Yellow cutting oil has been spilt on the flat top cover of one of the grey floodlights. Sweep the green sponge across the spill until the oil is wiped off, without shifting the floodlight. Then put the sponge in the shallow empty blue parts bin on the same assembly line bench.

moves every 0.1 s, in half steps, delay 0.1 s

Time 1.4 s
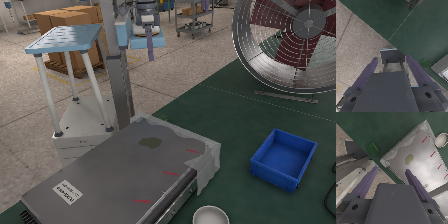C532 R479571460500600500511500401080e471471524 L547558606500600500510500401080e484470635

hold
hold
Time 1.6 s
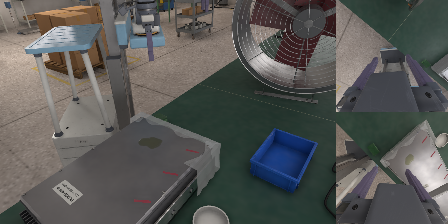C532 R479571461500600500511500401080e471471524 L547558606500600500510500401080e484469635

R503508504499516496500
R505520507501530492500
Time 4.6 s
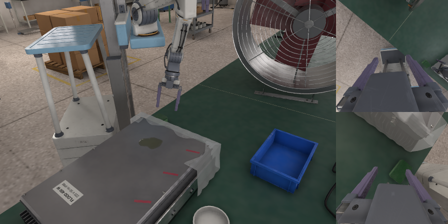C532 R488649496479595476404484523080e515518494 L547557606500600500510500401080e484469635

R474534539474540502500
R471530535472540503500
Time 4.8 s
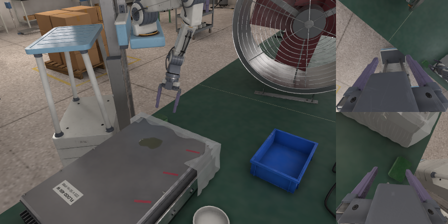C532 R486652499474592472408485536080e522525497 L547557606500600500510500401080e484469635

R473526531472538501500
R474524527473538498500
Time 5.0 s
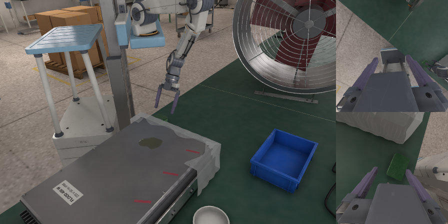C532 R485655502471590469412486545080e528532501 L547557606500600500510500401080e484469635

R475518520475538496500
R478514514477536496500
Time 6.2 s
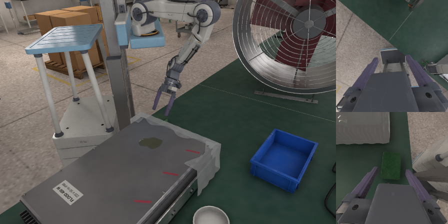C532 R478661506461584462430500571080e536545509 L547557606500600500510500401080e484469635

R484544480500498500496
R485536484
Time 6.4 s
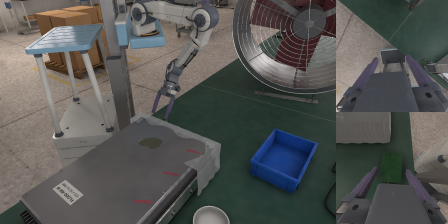C532 R477665504462584461429500570080e533550505 L547557606500600500510500401080e484469635

R490524490500500500496
R495512495500500500496
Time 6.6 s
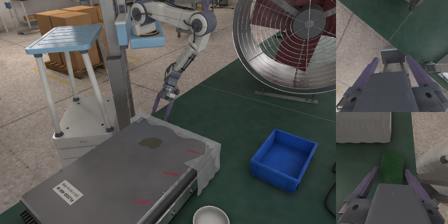C532 R476668503462584461429500570076e531553502 L547557606500600500510500401080e484469635

R499504496500500500496
R500500498500500500496
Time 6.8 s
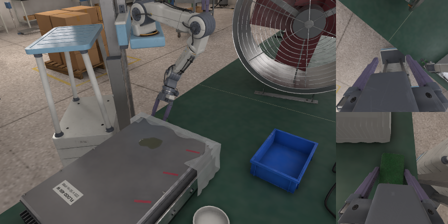C532 R475670502462584461429500570072e530555501 L547557606500600500510500401080e484469635

R500500500500500500496
R500500500500500500496
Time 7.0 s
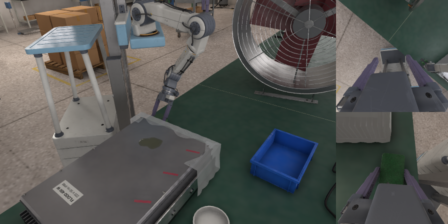C532 R475670502462584461429500570068e529555501 L547557606500600500510500401080e484469635

R500500500500500500496
R500500500500500500496
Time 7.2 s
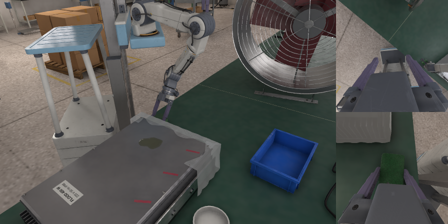C532 R475670502462584461429500570064e529555501 L547557606500600500510500401080e484469635

R502496500
R510480490500496500497
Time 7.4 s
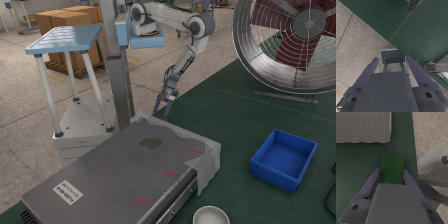C532 R475670502462584461429500570061e529555501 L547557606500600500510500401080e484469635

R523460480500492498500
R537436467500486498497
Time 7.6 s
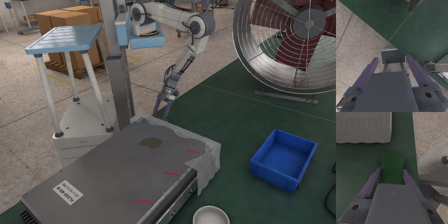C532 R476669502462584461428500570058e529553501 L547557606500600500510500401080e484469635

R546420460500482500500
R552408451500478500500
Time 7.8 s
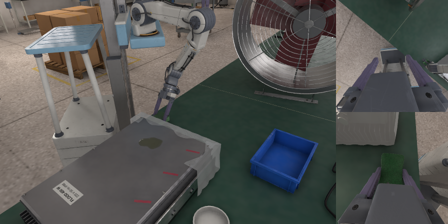C532 R479664499464584459426500567059e529547500 L547557606500600500510500401080e484469635

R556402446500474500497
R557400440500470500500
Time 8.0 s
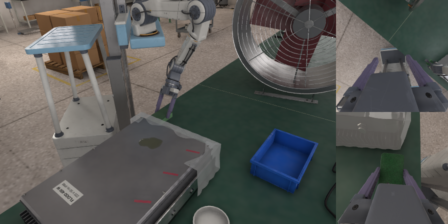C532 R483657495466584457422500562063e529537501 L547557606500600500510500401080e484469635

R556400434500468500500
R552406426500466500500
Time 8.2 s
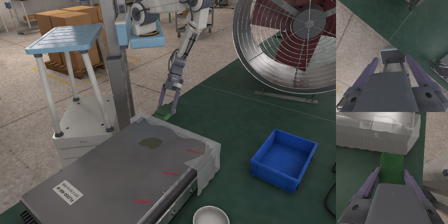C532 R488648490470584455417500555064e526526501 L547557606500600500510500401080e484469635

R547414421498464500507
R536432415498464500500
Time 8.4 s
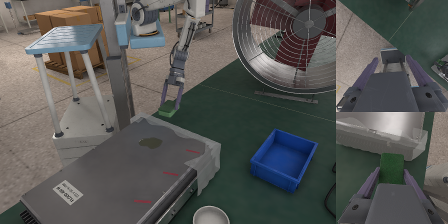C532 R493639484475584452412500547064e521514501 L547557606500600500510500401080e484469635

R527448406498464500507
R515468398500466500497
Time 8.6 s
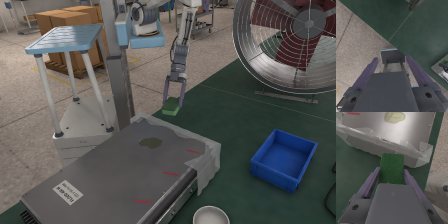C532 R496633476481584449407500537061e515507501 L547557606500600500510500401080e484469635

R508484391500468500500
R501500388500468500497
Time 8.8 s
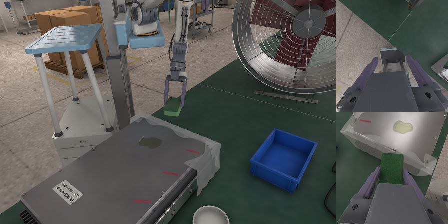C532 R498630468486584448404500527059e509503499 L547557606500600500510500401080e484469635

R495512387500470500500
R490522390498470500497
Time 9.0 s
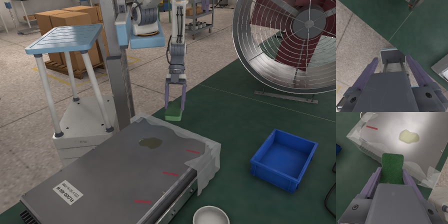C532 R498629458491584447402500517057e502502495 L547557606500600500510500401080e484469635

R486526393498474500500
R485528399500476500497
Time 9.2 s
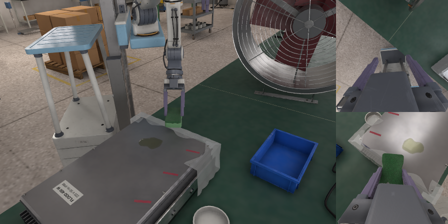C532 R497631448496584446400500509055e496504491 L547557606500600500510500401080e484469635

R484528407500478498500
R485526423500482498497
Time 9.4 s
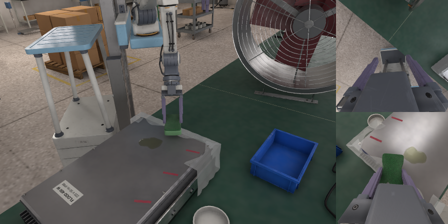C532 R496633439499584446400500501053e492508487 L547557606500600500510500401080e484469635

R488520439500486500500
R491512461498492500497
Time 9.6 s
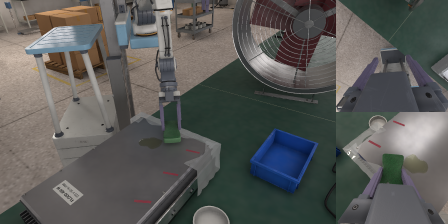C532 R494636432503584446400501495051e487511483 L547557606500600500510500401080e484469635

hold
R497502494500498500497
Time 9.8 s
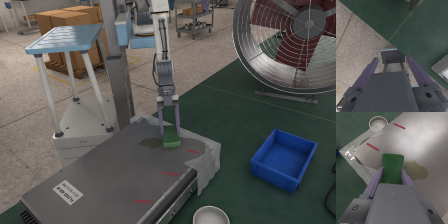C532 R493637428505584446400500492049e486513482 L547557606500600500510500401080e484469635

hold
R500500500500500500497
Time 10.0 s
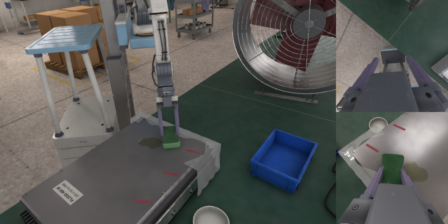C532 R493637427505584446400500491047e485513482 L547557606500600500510500401080e484469635

hold
R500500502500500500497
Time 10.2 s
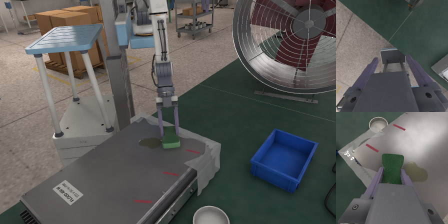C532 R493637427505584446400500491046e485513482 L547557606500600500510500401080e484469635

R490502500
R472504501500502500497
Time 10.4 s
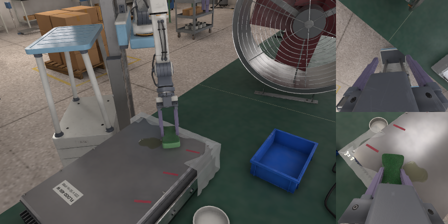C532 R493637427505584446400500491044e485513482 L547557606500600500510500401080e484469635

R451506498
R435508497
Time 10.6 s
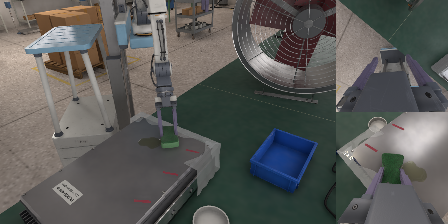C532 R492638427505584446400500491043e484513481 L547557606500600500510500401080e484469635

R424510495
R420508495
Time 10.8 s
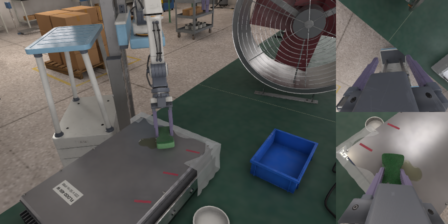C532 R487638427505584445400500492043e480514480 L547557606500600500510500401080e484469635

R418506496
R418506494
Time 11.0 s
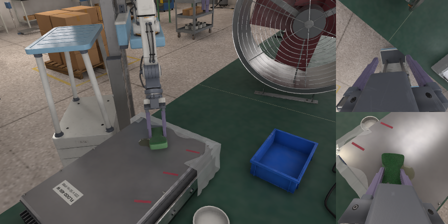C532 R480638426505584445400501492043e475514480 L547557606500600500510500401080e484469635

R419506491
R425506486
